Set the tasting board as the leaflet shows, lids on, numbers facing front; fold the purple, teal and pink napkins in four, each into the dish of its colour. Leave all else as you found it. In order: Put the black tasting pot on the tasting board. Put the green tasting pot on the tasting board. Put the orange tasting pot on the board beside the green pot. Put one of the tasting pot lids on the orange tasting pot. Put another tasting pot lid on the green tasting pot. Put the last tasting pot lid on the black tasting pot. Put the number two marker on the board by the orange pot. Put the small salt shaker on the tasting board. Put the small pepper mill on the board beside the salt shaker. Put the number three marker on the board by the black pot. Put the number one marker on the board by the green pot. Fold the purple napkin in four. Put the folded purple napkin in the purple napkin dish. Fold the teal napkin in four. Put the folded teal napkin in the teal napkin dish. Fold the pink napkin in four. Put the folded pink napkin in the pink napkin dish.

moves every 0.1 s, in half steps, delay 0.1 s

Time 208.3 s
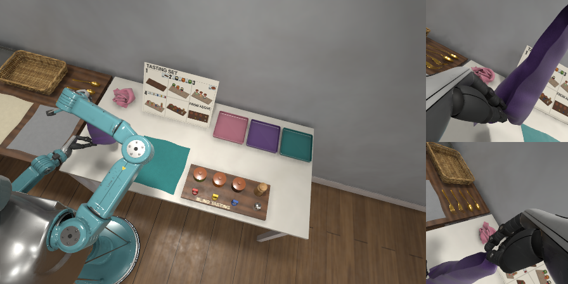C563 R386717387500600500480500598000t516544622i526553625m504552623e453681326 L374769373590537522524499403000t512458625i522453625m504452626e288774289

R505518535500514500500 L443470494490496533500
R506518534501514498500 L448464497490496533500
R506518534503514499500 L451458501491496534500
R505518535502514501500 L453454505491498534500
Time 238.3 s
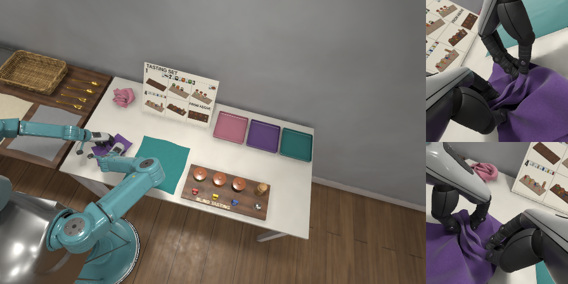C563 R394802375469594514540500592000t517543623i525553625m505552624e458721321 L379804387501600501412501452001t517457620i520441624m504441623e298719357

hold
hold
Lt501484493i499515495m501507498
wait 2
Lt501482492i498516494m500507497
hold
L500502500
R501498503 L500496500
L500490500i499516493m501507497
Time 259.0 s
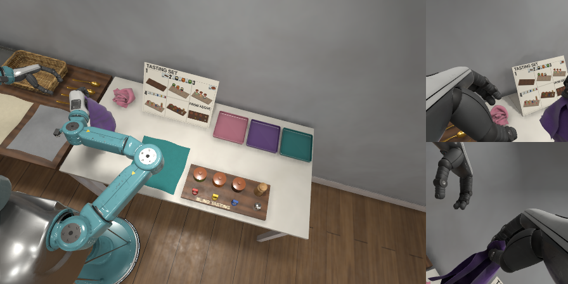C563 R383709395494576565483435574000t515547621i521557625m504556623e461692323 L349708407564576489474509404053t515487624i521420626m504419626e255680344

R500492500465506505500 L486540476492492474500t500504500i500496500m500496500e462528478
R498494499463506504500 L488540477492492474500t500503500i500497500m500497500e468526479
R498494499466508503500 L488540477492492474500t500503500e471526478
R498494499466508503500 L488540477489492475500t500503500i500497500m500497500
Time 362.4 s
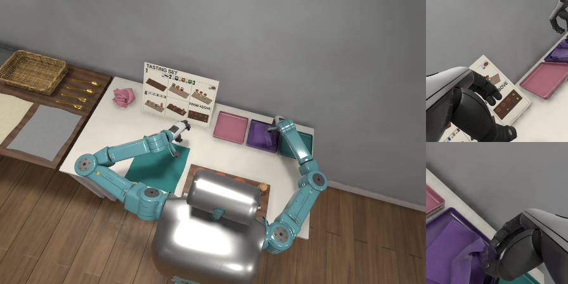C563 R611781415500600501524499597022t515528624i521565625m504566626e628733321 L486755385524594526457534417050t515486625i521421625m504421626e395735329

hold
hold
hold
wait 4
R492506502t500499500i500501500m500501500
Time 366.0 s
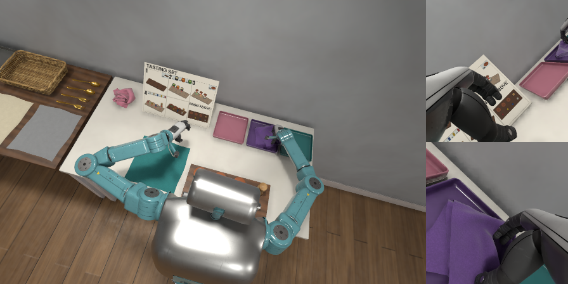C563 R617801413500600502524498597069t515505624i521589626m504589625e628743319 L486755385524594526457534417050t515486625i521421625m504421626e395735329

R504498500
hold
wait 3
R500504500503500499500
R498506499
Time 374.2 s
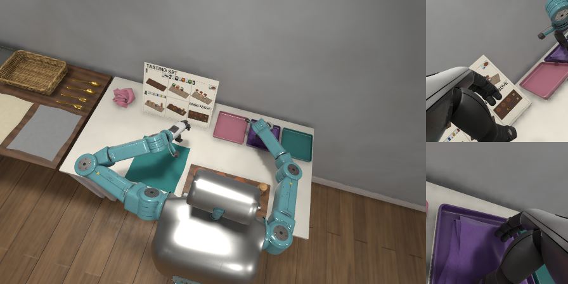C563 R600797417501600501580499560078t515500624i521593626m504593625e606742333 L486755385524594526457534417050t515486625i521421625m504421626e395735329

R496456491501494498500t500499500i500502500m500501500 L517506507t500502500i500497500m500498500
R492460482504488498500 L518506508502500501500t500503500m500497500
R486466473506480497500t500498500i500502500m500502500 L515508506t500502500m500498500
R481470461509474496500t500498500i500502500m500502500 L517508507502500501500t500505500i500495500m500495500
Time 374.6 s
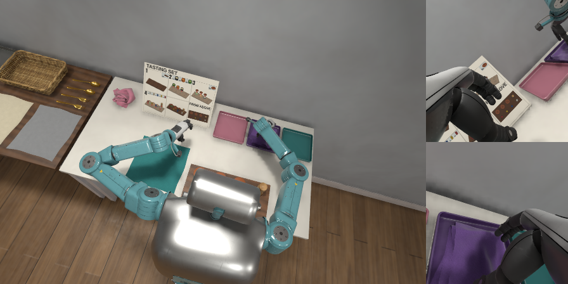C563 R599788414502600503576497565080t515499624i521595626m504594625e611738331 L489756386523593527456535417054t515488625i521419625m504419626e398738332

R476472454510470494500t500498500i500502500m500502500 L520508509503498502500t500502500i500498500m500498500
R476474451512468495500t500498500i500502500m500502500e558492460 L523508512t500507500i500494500m500493500
R476472451512466495500t500498500i500502500m500503500e554488460 L523510512502500504500t500502500i500498500m500498500
R476472454511466493500t500498500i500502500 L525512513502500504500t500507500i500493500m500493500
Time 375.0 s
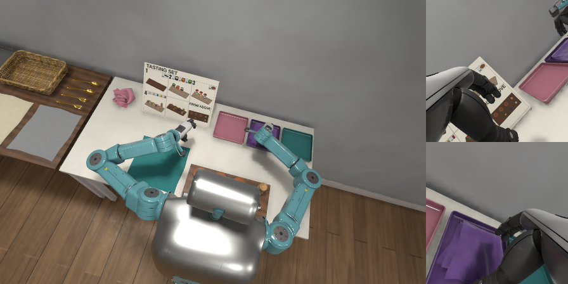C563 R594782405504599513559487580085t515497624i521597626m504596625e623737324 L493758388522593528457535417063t515492625i521414625m504414626e402742337

R476472454511466493500t500498500m500502500 L527512514t500503500i500497500m500498500
R476472454512466495500t500498500i500502500m500502500 L529512515502498501500t500508500i500493500m500493500
R477472452512468495500t500498500m500502500 L527512514503498502500t500503500i500498500m500497500
R477472452510468494500t500497500i500502500m500503500 L527512514503500502500t500507500i500493500m500492500
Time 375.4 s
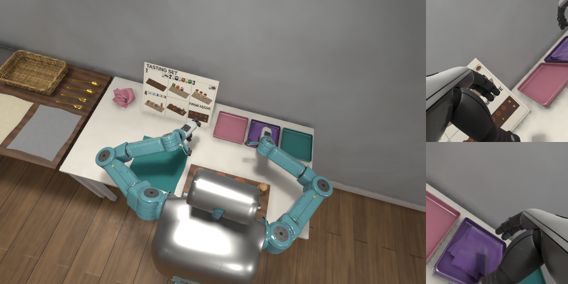C563 R589775395504597523537477590090t515494624i521600625m504599625e633736315 L499761391520593530457536417075t515498625i521408625m504409626e408747342

R476472454510466494500 L527512514503500502500t500503500i500497500m500497500
R478472455512466495500t501498500i500502500m500503500e533484457 L527512514503500502500t501508500i500492500m500492500
R479472453512468495500t501499500i500502500 L528512512503500502500t501503500i500497500m500497500
R481476458509472496500t500499500m500502500 L523510512503498502500t500506499i500496500m500493499
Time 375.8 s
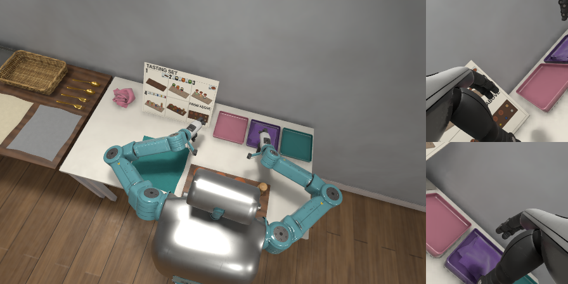C563 R584769386502595533513468594096t515491624i522602625m504602625e640734306 L504763394519593532456537418089t515505625i521401625m504402626e415751346

R484482468506478497500t500499500i500501500m500502500 L520508509t500503499i500497499
R490486478504484498500 L515506506502500501500t500504499i500496500m500495500
R494490487504490498500t500499500 L509504505i500497499
R497496494 Li500498500m500499500
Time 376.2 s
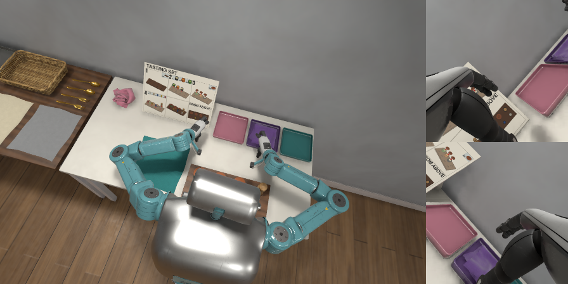C563 R581765379499593537498463593096t515490624i522603625m504604625e644732300 L508765396518593533456538418096t515510624i521397625m504396625e419753349

hold
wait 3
L498500499
hold
L497500501
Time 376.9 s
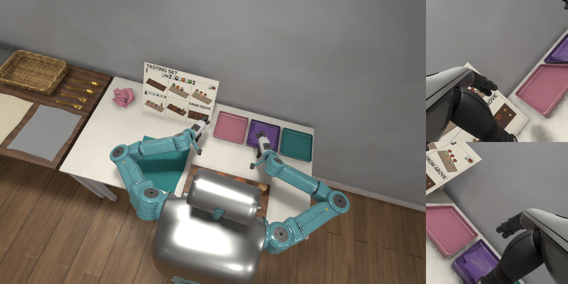C563 R581765379499593538498462593096t515490624i522604625m504604625e645732299 L508765396518593533456538419096t515510624i522396625m504396625e420754349

hold
L500500500
hold
hold
B497504500
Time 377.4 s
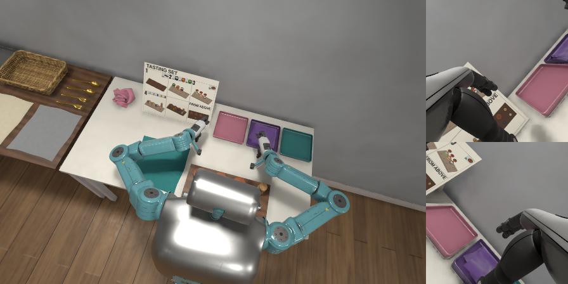C563 R581765379499593538498462593096t515490624i522604625m504604625e645732299 L508765396518593533456538418096t515510624i522396625m504396625e419753349

B493511500
B487519499
R496498500 B482526499
B477532499
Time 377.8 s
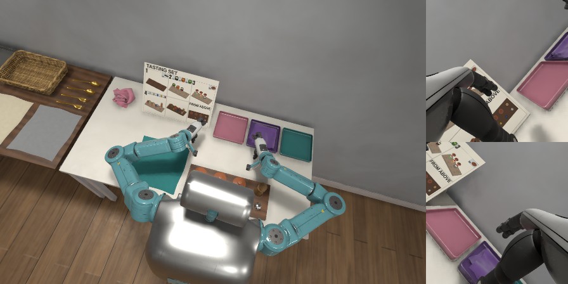C563 R575765376499593538498462593096t515490624i522604625m504604625e640732297 L502765394518593533456538419096t515510624i522396625m504396625e415753347

B473538498
B470543498
B467548498
B464552498
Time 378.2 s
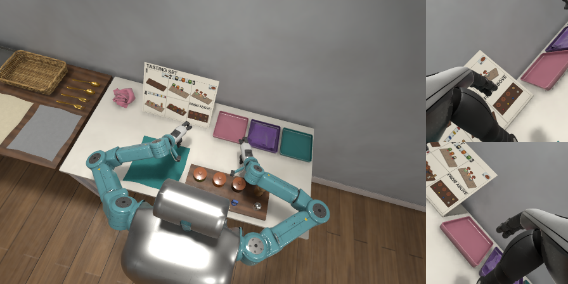C563 R555765368499593538498462593096t515490624i522604625m504604625e622732289 L482765386518593533455538419096t515510624i522396625m504396625e397753340

B462554498
B461555498
B461556498
B462556498
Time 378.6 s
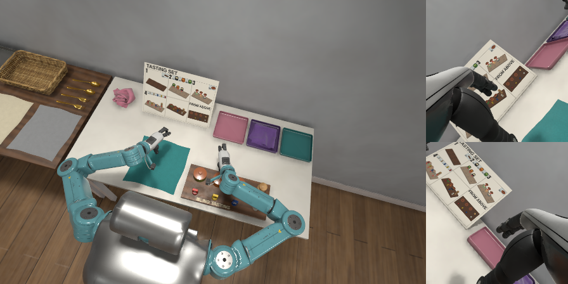C563 R529765357499593538499462593096t515490624i522604625m504604625e595732278 L456765375518593533455538419096t515510624i522396625m504396625e370753330

B463554498
B464551498
B466547498
B469543498
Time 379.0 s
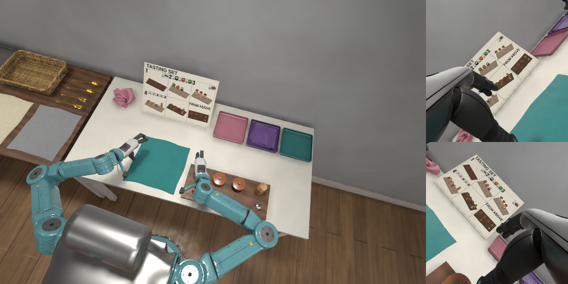C563 R502765347500593538499462593096t515490624i522604625m504604625e568732267 L430765365519593533455538419096t515510624i522396625m504396625e344753321

B473538499
B478533499
B483526499
B487518499
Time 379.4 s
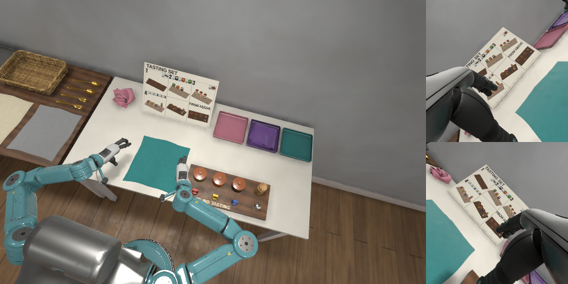C563 R484765339500593538500462593096t515490624i522604625m504604625e548732259 L412765358519593533454538420096t515510624i522396625m504396625e324753313

B492511500
hold
hold
hold
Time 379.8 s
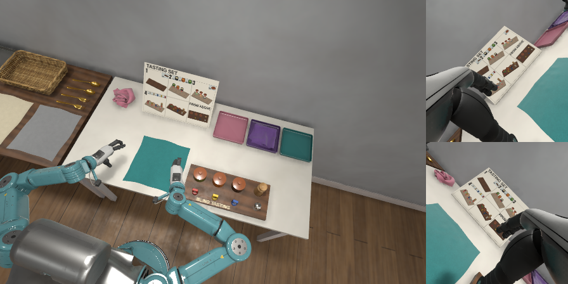C563 R480765338500593538500462593096t515490624i522604625m504604625e542732256 L407765356519593533454538420096t515510624i522396625m504396625e318753311

hold
hold
hold
hold
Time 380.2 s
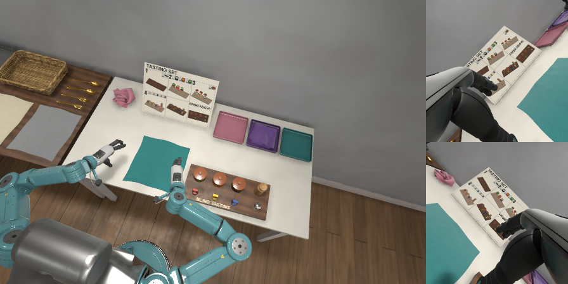C563 R480765338500593538500462593096t515490624i522604625m504604625e542732256 L408765357519593533454538420096t515510624i522396625m504396625e318753311

R498508496497500501500 L502508497497500501500
R494516494493500500500 L503516490494500503500
R491532488487500499500 L506532482489500507500
R487546483479500499500 L507548476484500511500
R483558478475500499500 L508560470478500513500
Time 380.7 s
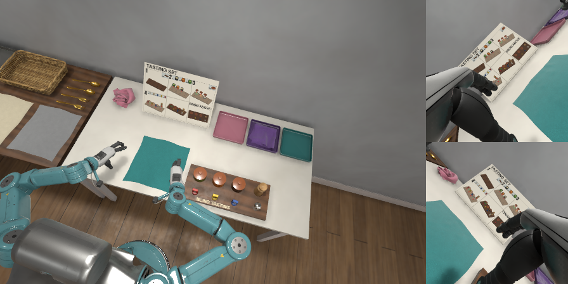C563 R479769336500594533500467594096t515490624i522604625m504604625e542733257 L408769354516594529453533418096t515510624i522396625m504396625e319754312

R481564477474500501500 L510564467476500514500
R481566477472500500500 L511566465476500514500
R482566475472500500500e484512523 L512568463476500514500
R482564475472500500500e484510523 L511566465476500514500
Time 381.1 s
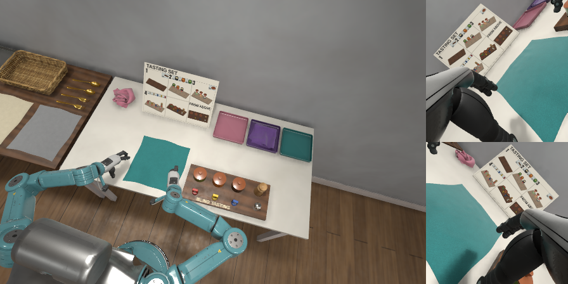C563 R475782331500599515500485599096t515490624i522604625m504604625e539736261 L410782347507599513451515414096t515510624i522396625m504396625e324759312

R481560477474500501500 L511562469478500513500
R485550482478500501500 L509550477482500510500
R491540488486500501500 L506540482487500506500
R496528495 L503528490494500503500
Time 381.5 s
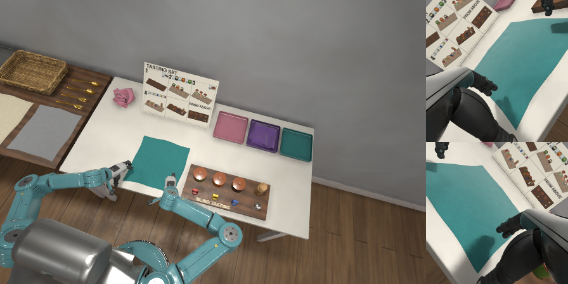C563 R472795325500600496500504600096t515490624i522604625m504604625e536739265 L412795340498600497450496413096t515510624i522396625m504396625e329763312

R497522498 L500522496
R498520499500500500500 L501520498
R500520500 L500520500e497500498
R500518500 L500518500
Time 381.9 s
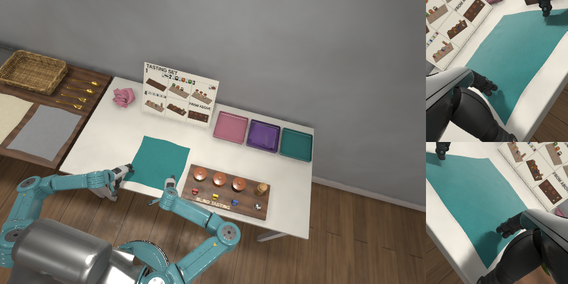C563 R471800324500600493500507600096t515490624i522604625m504604625e535742266 L412800338497600494451493413096t515510624i522396625m504396625e330765311

R500516500 L499516502
L500510500
hold
hold
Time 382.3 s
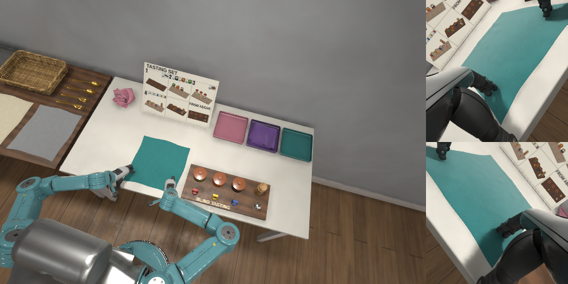C563 R471803324500600493500507600096t515490624i522604625m504604625e534744266 L412803339497600494450494413096t515510624i522396625m504396625e329765311

hold
hold
R502500501
hold
hold
Lm500499501
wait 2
R500500493 L497502494
R497500485 L496502486
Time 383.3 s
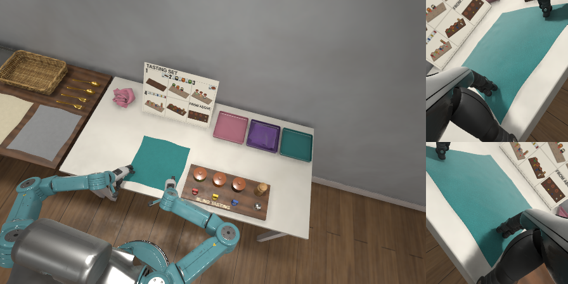C563 R471803324500600493500507600096t515490624i522604625m504604625e534743265 L412803338497600495451494413096t515510624i522396625m504396626e329766311

R494500478 L494504478
R494500475 L494504475500500500500m501502500
R494502475503500499500 L492504474
R494502475e504500493 L492504474500500500500m501503500
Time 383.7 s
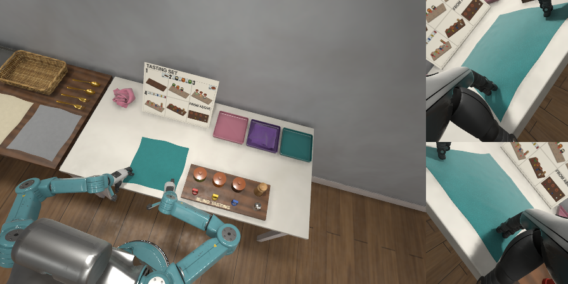C563 R470803320500600493500507600096t515490624i522604625m504604625e535744264 L411803335498600495451495413096t515510624i522396625m504393625e328766309

R494504478507500500500e505502491 L494506475504500498500m500503500
R495504481512500500500 L494508478508502495500m500503500
R494510478516500500500 L494510478513500494500
R494512478519500500500 L493512477517500491500m500503501
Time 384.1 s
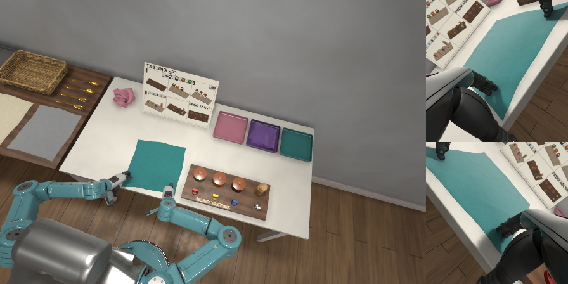C563 R469804316500600499500501600096t515490624i522604625m504604625e536745262 L410804330500600499450499413096t515511624i522396625m505395625e325768307

R495512476523500500500 L494514475521500489500
R495512474525500501500 L492516474522500487500
R493514473525500501500 L493516473522500487500m499502501
R494514475526500499500 L493514473520500486500
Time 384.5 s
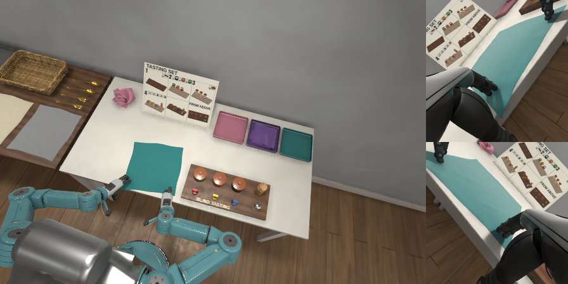C563 R468806311500599515500485599096t515490624i522604625m504604625e537751256 L409806326507599514451515414096t515511624i522396625m504395625e320771300

R494512478522500499500 L494514478518500490500
R495510481519500500500 L495512481514500492500
R498508487513500501500 L496508486510502494500m500503500
R500504493507500500500 L498506492508502495500
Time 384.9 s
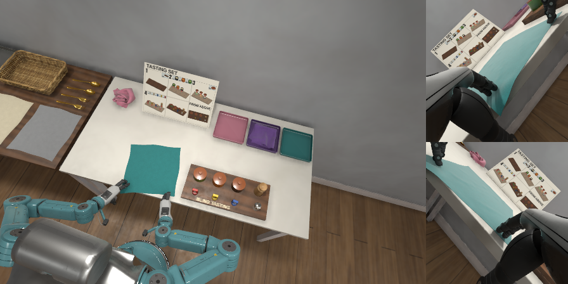C563 R467808308500596529500471596096t515490624i522604625m504604625e537757250 L408809322514596526453529417096t515511624i522396625m503395626e315774292

R499502497 L499504497
Lm501502500
hold
Lm501501500
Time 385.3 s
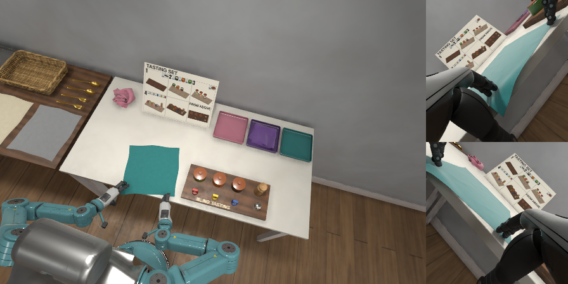C563 R467809306500594534500466594096t515490624i522604625m504604625e537758249 L408809321517594530453535419096t515511624i522396625m504396625e314774290

R500500500
hold
R501496503
R501492505
R504488516
R506486529495500501500e502476520
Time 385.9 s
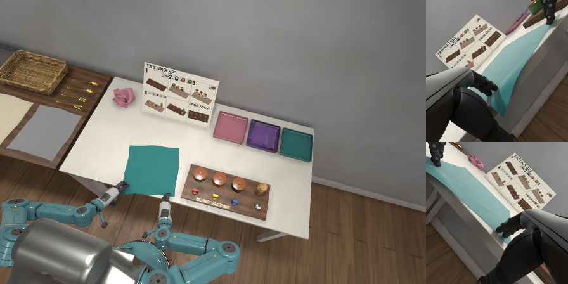C563 R467808307500594534500466594096t515490624i522604625m504604625e537758249 L408809321517594530453535419096t515511624i522396625m504396625e314774290

R508486542488500500500
R506488548486500501500
R505492547486500501500 Lm500500501
R505494542488500500500
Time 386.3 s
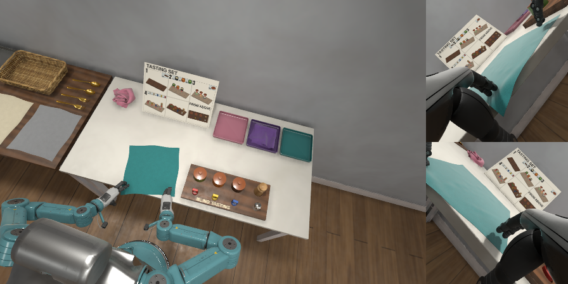C563 R468806314500596527500473596096t515490624i522604625m504604625e537753254 L408809321517594530453535419096t515511624i522396625m504396625e314774290

R504498533491500499500
R501506517 Lm500501500
R501512505
R502514501
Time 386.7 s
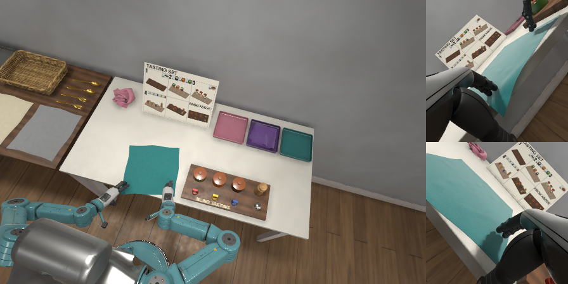C563 R469806321500598521500479598096t515490624i522604625m504604625e536751258 L408809321517594530453535419096t515511624i522396625m504396626e314774290

R500512500
L500500500m500501500
hold
hold
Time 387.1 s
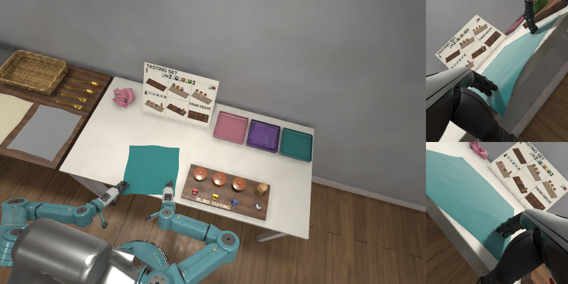C563 R469808321500598521500479598096t515490624i522604625m504605625e536752258 L408809320517594530453535419096t515511624i522396625m504396625e314774290

Rm501499500
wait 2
R501502494
R501502487502500501500m500498501
R501504479504500500500
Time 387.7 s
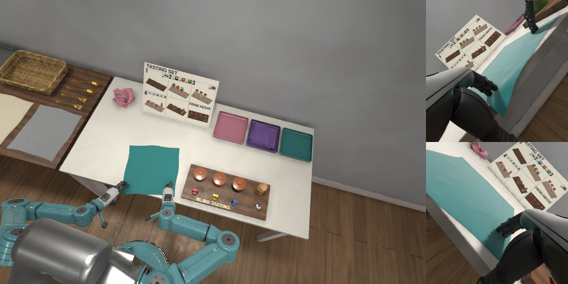C563 R469808320500598522500478598096t515490624i522604625m504605625e536752258 L408809321517594530453535419096t515511624i522396625m504396625e314774290

R500506477507500500500e505504487
R496506475507498500500 Lm500500499
R498506476507500500500
R499506474506500501500m500497500
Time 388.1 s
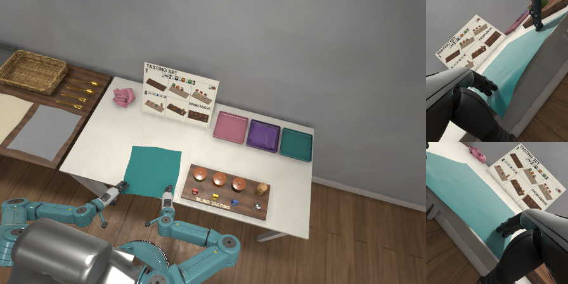C563 R469808316500596527499473596096t515490624i522604625m504605625e537753255 L408809320517594530453534419096t515511624i522396625m504396625e314774290

R497506473506500501500
R495504474505500499500 Lm500500501
R496504475505500499500
R496504479504500500500
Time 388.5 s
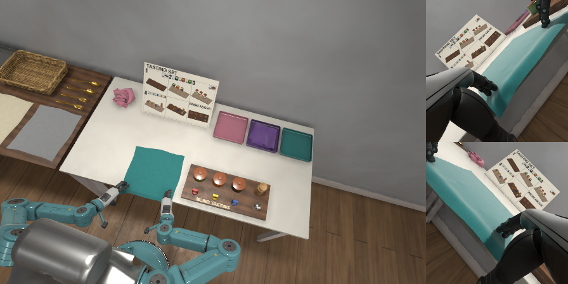C563 R468809310500595532500468595096t515490624i522604625m504604625e537756251 L408809320517594530453534419096t515511624i522396625m504395625e314774290

R499504483504500500500
R499502490
hold
R498502499m500499501
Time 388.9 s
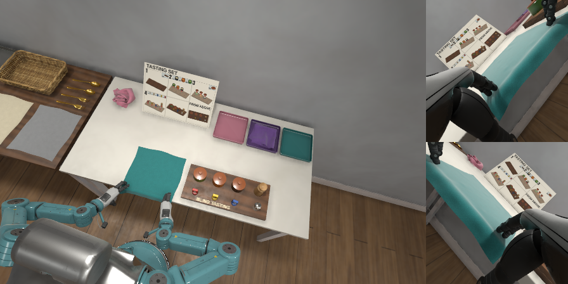C563 R468809307500594534500466594096t515490624i522604625m504604625e538758248 L408809320517594530453535419096t515511624i522396625m504395625e314774290

hold
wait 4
R502500501502500501500 L500500500501500498500
R502500501504500500500t500501500m500498500 L500498500504500498500t500499500i500501500m500501500
R502496501509500501500m500498500 L500494500508498495500
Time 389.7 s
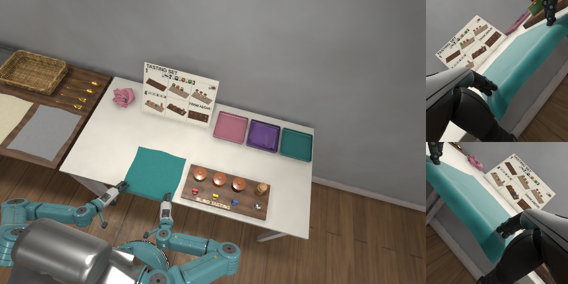C563 R468809307500594535500465594096t515490624i522604625m504604626e538758248 L408809320518594530453535419096t515511624i522396625m504396625e314774290

R501494503513500501500t500502501i499498501 L502492501513498494500t500498501i500502501m500503500
R501496505521500501500 L502496504517500491500m500502500
R503502506523500500500t500503501i500496501m500498500e497512489 L502500508521500489500t500496501i500504501m500502500e489500487
R504506509526500499500t500505501i501500500m500500499 L503502511523500485500i500502501
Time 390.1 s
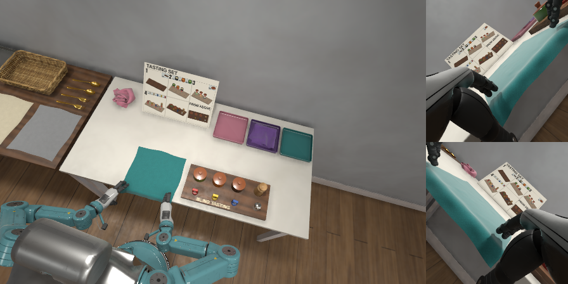C563 R468809308500589546500454589095t515491624i521601626m504602626e538759246 L408808321523589540456546423096t515509624i521398625m504398625e313775288

R505510512528500500500t500510502i500498501m500498500 L505506512524500486500t500492502i499505501m500502500
R504512514528500500500t500503500i500501499m500497500 L505508512524500486500t500497500i500503500m500505500
R504510514526500499500t500502499i500498499m500495500 L506506513522502487500t500495501m500502500
R501506517522500499500t500500499i500499499m500495500 L507504516519500488500t500503499i500498499m500502500
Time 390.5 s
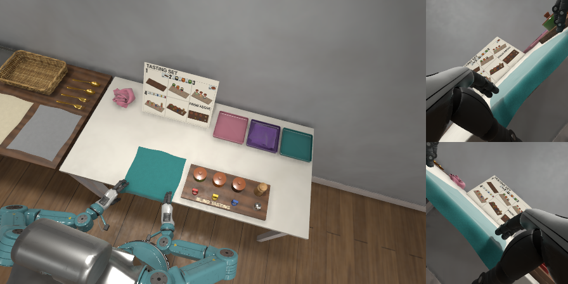C563 R469810312500578562500438578085t515498625i521598626m504600625e536763243 L410809325531578554461562432085t516502626i521403626m504401625e312776284

R502504520516500500500t500502499i500496499m500495500 L508504518515500490500t499498499i500502499m500505500
R501502522513500501500t500504500i500496500m500495500 L508502518511500493500t500495499
R501500522513500501500t500505500i500496500m500495500e492506514 L507500520510500494500t500492499i500506500m500505500
R501500517510500499500t500505500i500495500m500495500 L507500516509500496500t500498499i500505500m500505500
